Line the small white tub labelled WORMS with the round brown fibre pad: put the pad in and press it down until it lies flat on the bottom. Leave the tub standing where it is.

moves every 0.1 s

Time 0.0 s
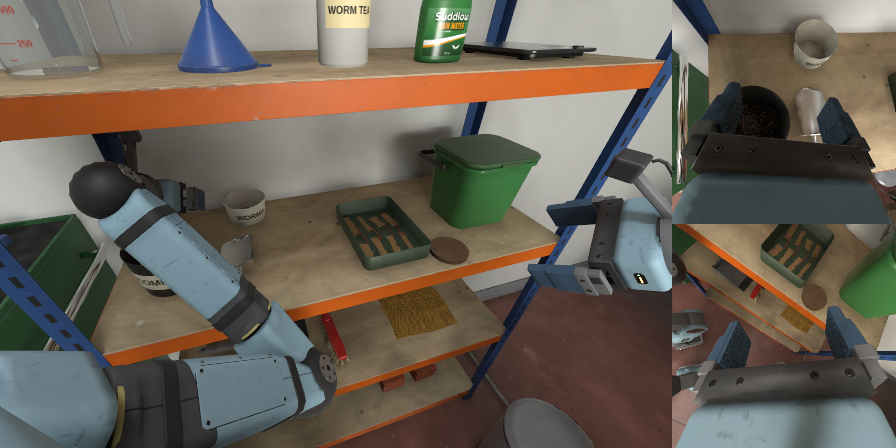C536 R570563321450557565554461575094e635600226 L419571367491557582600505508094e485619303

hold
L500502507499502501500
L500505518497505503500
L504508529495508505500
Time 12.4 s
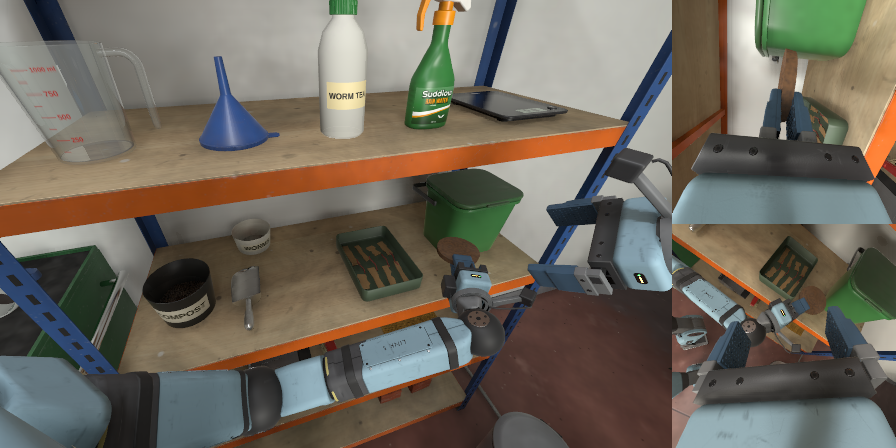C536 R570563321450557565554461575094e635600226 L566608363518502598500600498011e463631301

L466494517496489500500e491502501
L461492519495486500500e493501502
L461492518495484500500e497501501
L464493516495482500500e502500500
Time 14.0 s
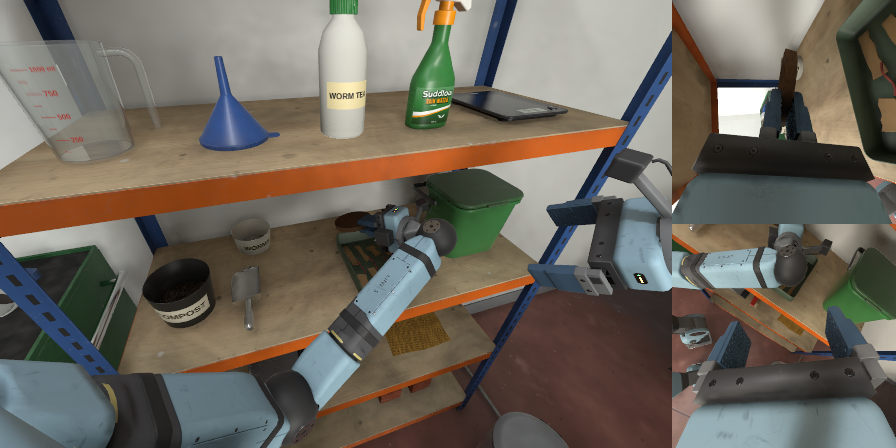C536 R570563321450557565554461575094e635600226 L514599386427528563521596482011e477627297

L475497507497483497500e509491508
L474497508497483496500e512489506
L473499509497483496500e515489504
L472499509498483495500
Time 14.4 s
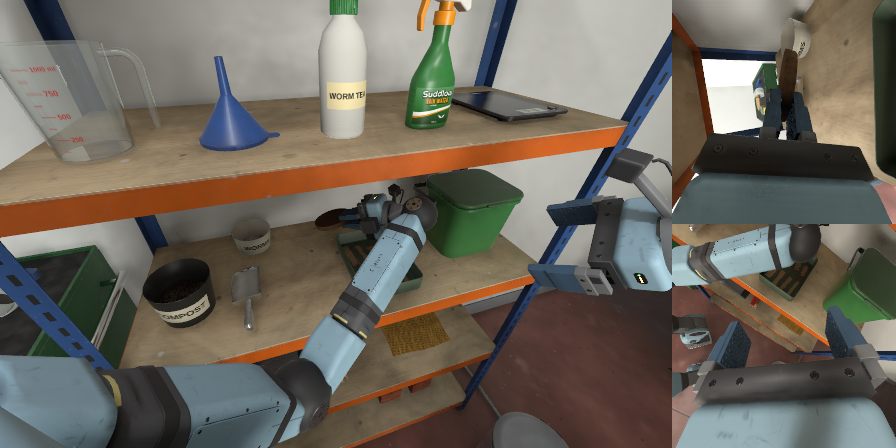C536 R570563321450557565554461575094e635600226 L502598389416535540532594485011e482623299

L471499510498483494500e506489512
L468500512498484494500e510487509
L463502513498485493500e505489511
L459503515498486491500e503490513
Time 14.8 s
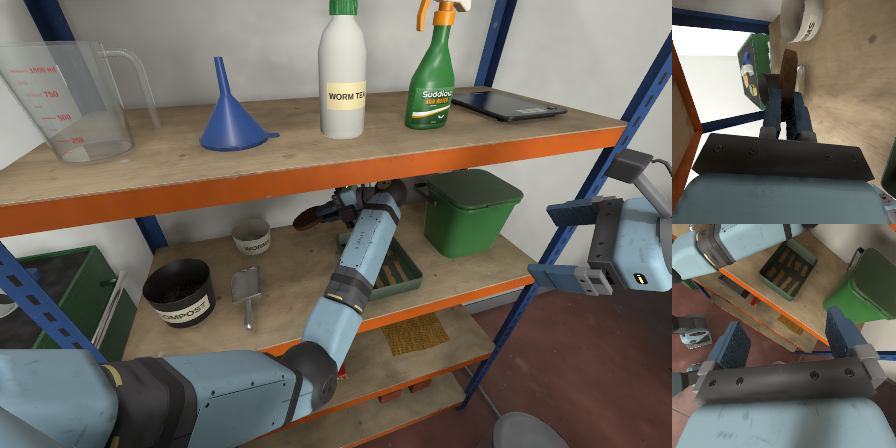C536 R570563321450557565554461575094e635600226 L486598395413546517545589491011e485618304

L456504518498489490500e503490512
L456506519499494489500e496494512
L455507520499499489500
L455509520499503489500
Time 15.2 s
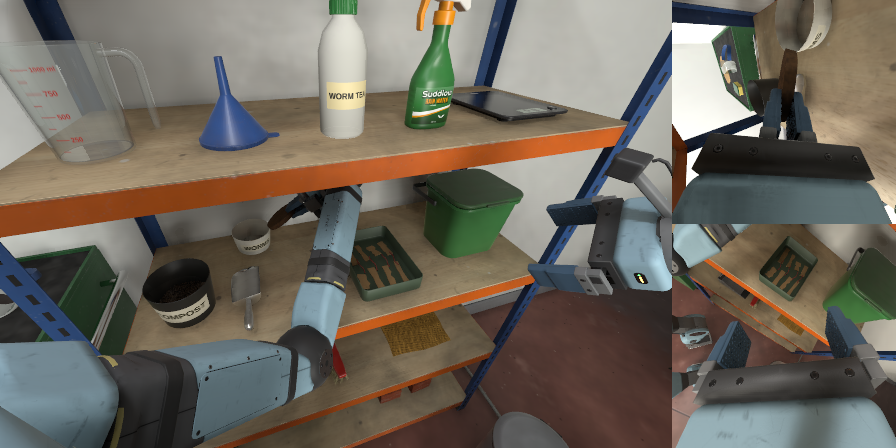C536 R570563321450557565554461575094e635600226 L466601404421560510560580492011e483615310

L455510521499507489500
L457510521499510489500
L460510520498513490500
L465509518498514492500
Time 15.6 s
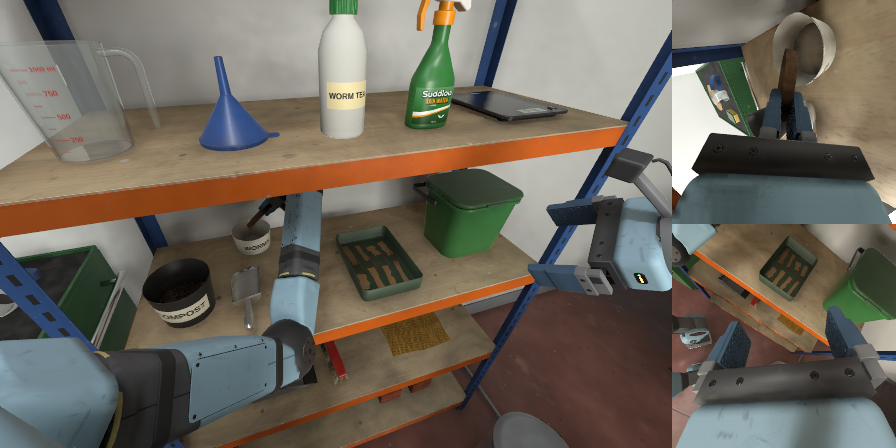C536 R570563321450557565554461575094e635600226 L448606413434573519570569479011e476617314

L474508513499511494500
L483505508499508496500
L492503505499505498500
L496501503500502499500
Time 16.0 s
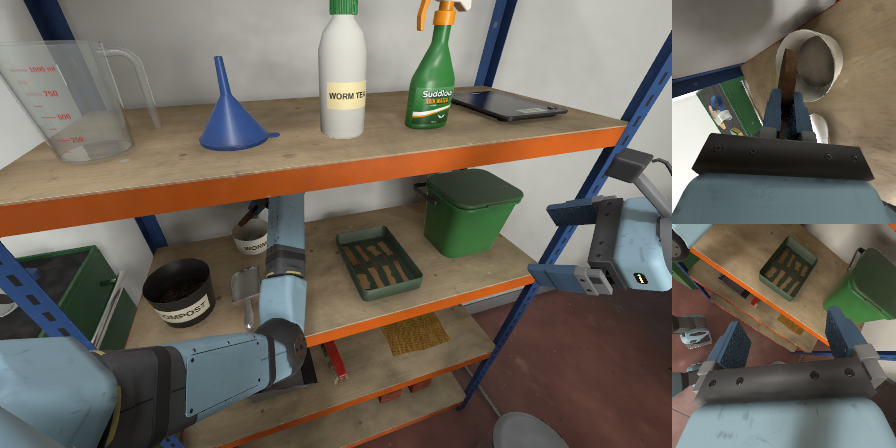C536 R570563321450557565554461575094e635600226 L441608417440576525571565471011e471618316

L498500501
L499500500500501500500
hold
hold
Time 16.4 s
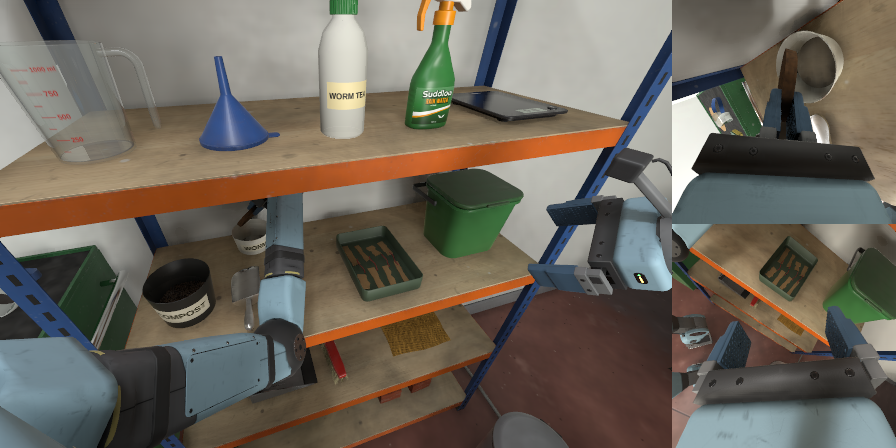C536 R570563321450557565554461575094e635600226 L441608417441577525570564470011e471618316

L497510501500501499500
L494520503499502499500
L493525503499503499500
L495524503500503499500
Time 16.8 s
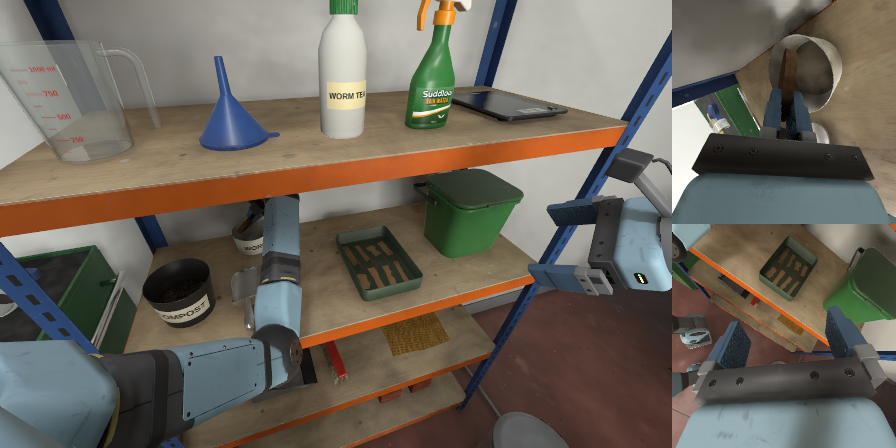C536 R570563321450557565554461575094e635600226 L438617418443578527570563467011e470620314

L496523502500502499500
L497519501
L497516501
L498514501500500500514e494504498
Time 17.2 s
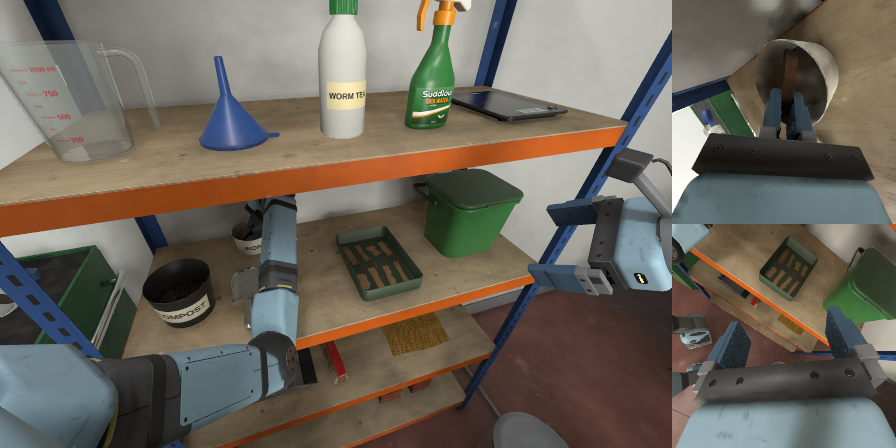C536 R570563321450557565554461575094e635600226 L437625419444578527570563466011e468622312

L499508501
L500502500
hold
hold
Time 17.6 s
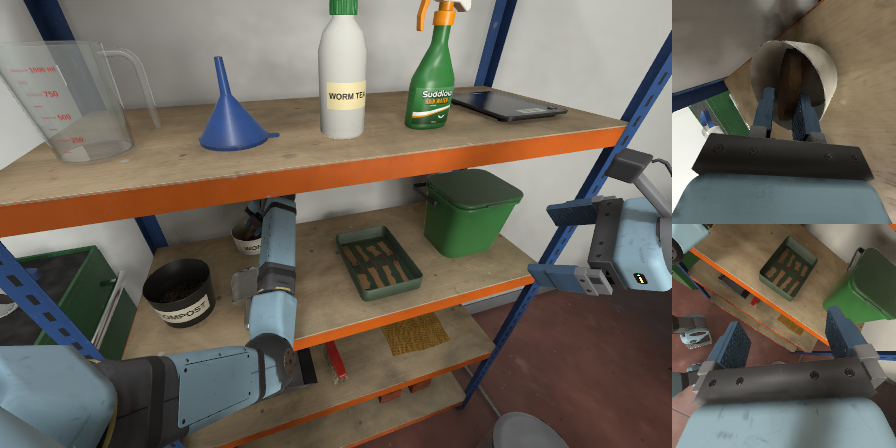C536 R570563321450557565554461575094e635600226 L437627419444578527570563466025e466623312

L503496499
L506491497
L508488496
L508489496
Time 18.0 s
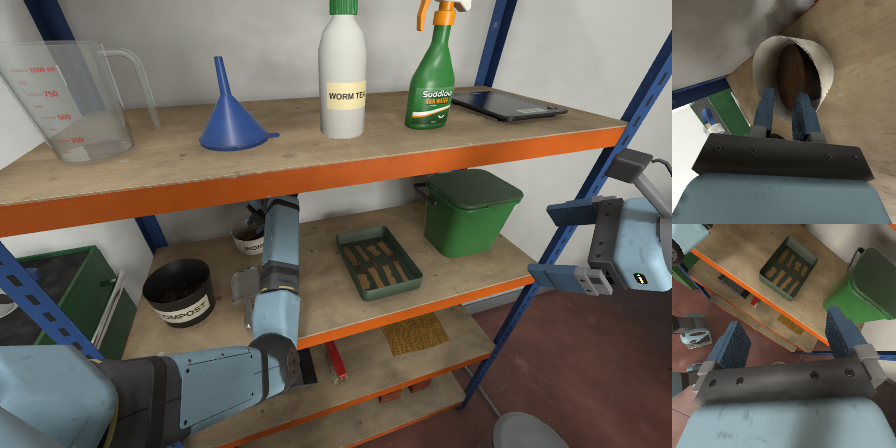C536 R570563321450557565554461575094e635600226 L439623418444578527570563466025e468623312

L504494498
hold
hold
hold
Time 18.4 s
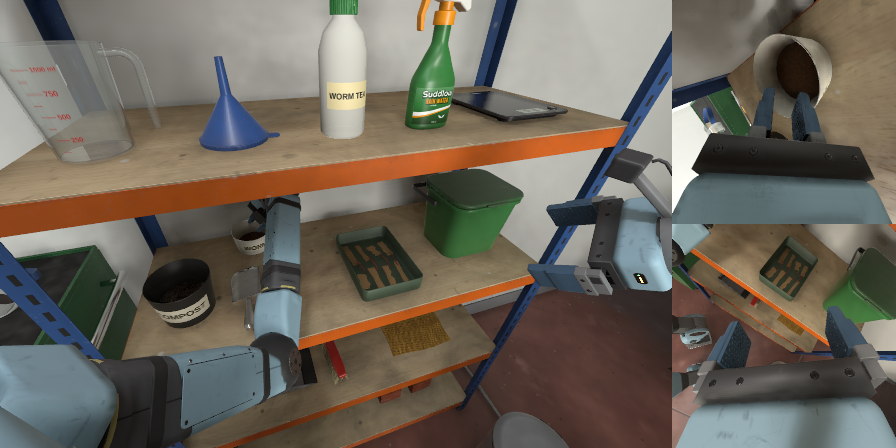C536 R570563321450557565554461575094e635600226 L440622417444578527570563466025e469622312

L497502502498500496483
L494506503496500492475
L493515503495500490500
L493523503495500489500
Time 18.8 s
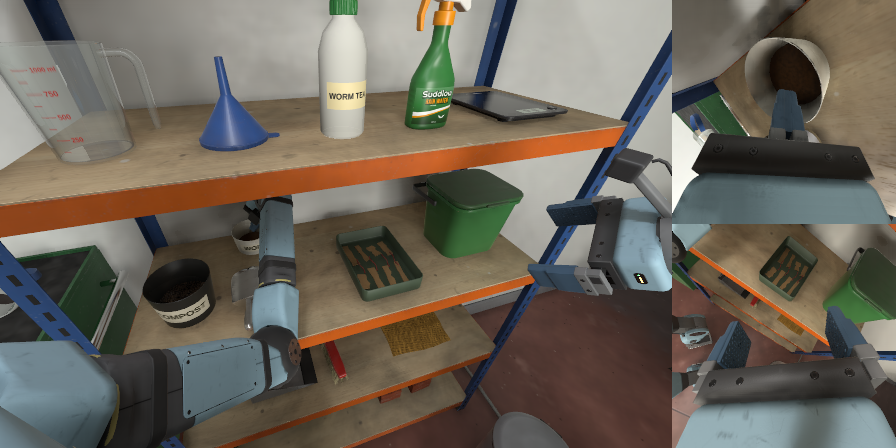C536 R570563321450557565554461575094e635600226 L438627419454586522577551463000e469621314

L495524503496500491500
L497522502497501494500
L498520501498501497500
L498518500499500498500
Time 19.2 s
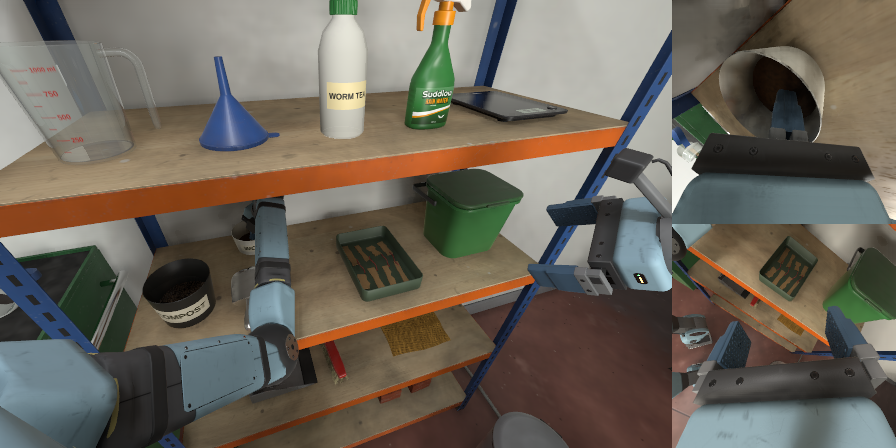C536 R570563321450557565554461575094e635600226 L436636420461590518581543460000e468620315

L499515500
L499512500
L499507500
hold
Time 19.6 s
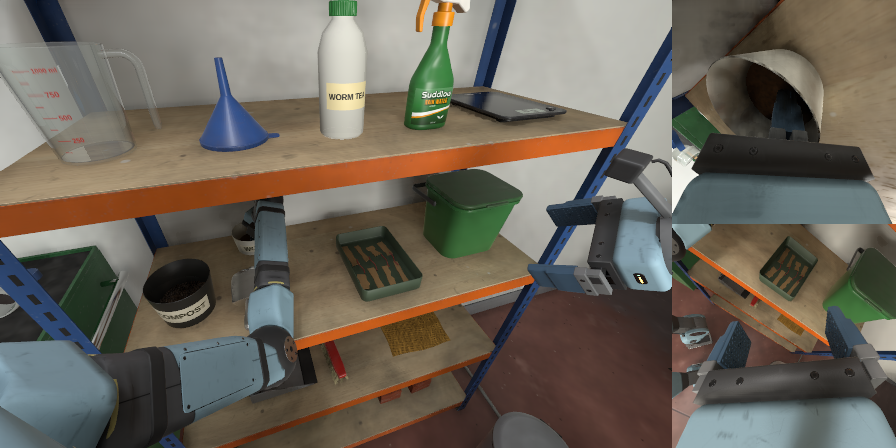C536 R570563322450556566554461575094e635600227 L436639420461590519581543461000e467621315

hold
L501496500
L502485499500500501500
L504471499502500504500
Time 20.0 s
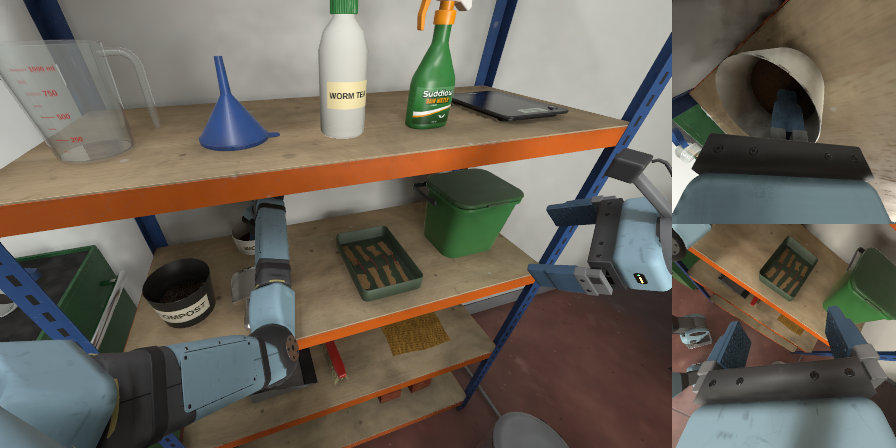C536 R570563321450557565554461575094e636600226 L436635419460590519581544461000e468620314

L506464497503500507514e503499500
L512463494503500507509e505499498
L518466492503500506540
L526471489503500506534
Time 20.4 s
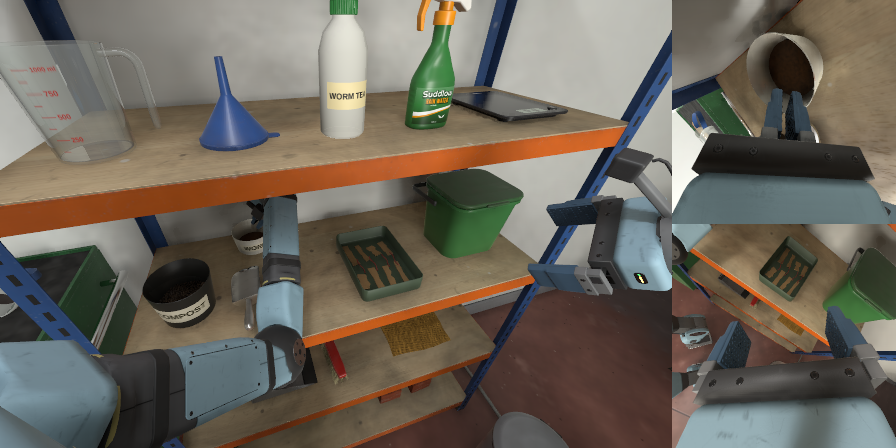C536 R570563321450557565554461575094e636600226 L443619416451584524576554463016e471620314

L532477486502500506540
L533482485502500505540
L530486486502500505540
L523489489502499504527
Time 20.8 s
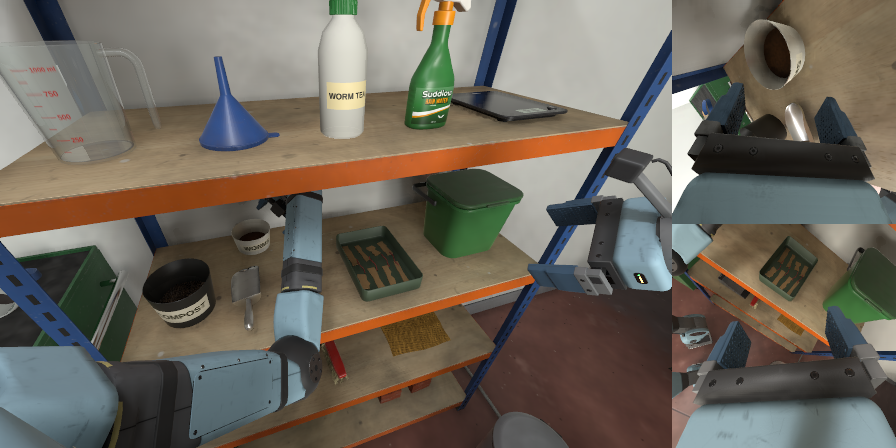C536 R570563321450557565554461575094e635600226 L457611410445579527571561465094e479620308

L517491493501499503500
L509495497
hold
hold
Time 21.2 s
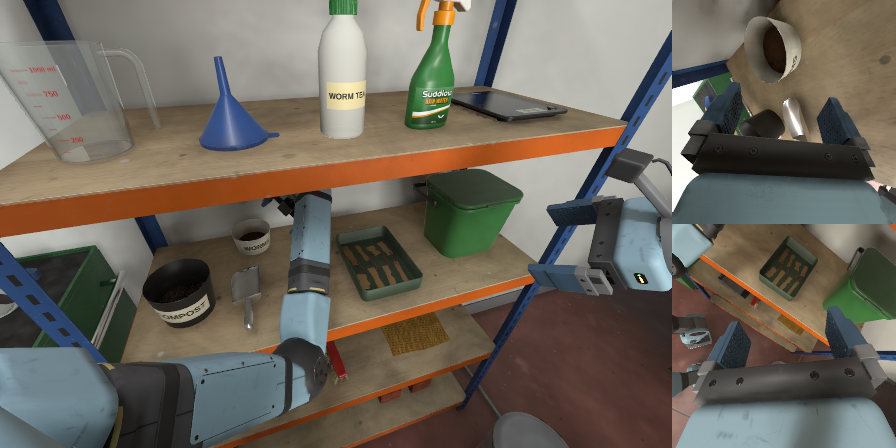C536 R570563321450557565554461575094e635600226 L460609408443578527570563466094e481619307

hold
hold
hold
hold
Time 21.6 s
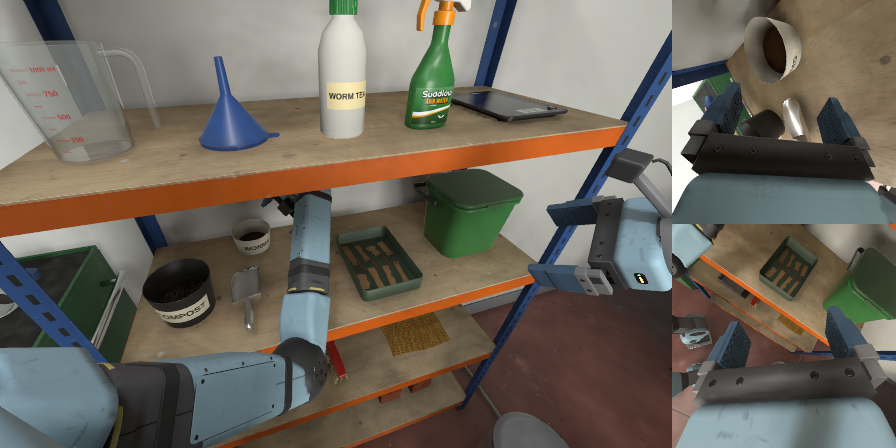C536 R570563321450557565554461575094e635600226 L460609408443578527570563466094e481619307

hold
hold
hold
hold
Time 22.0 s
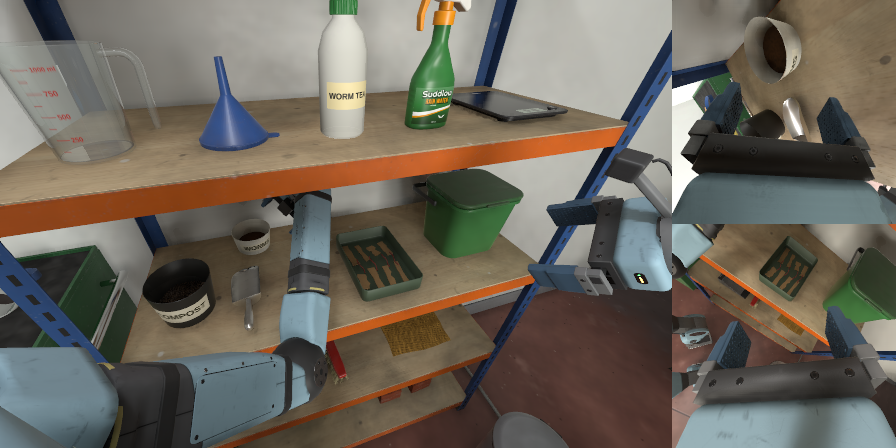C536 R570563321450557565554461575094e635600226 L460609408443578527570563466094e481619307

done
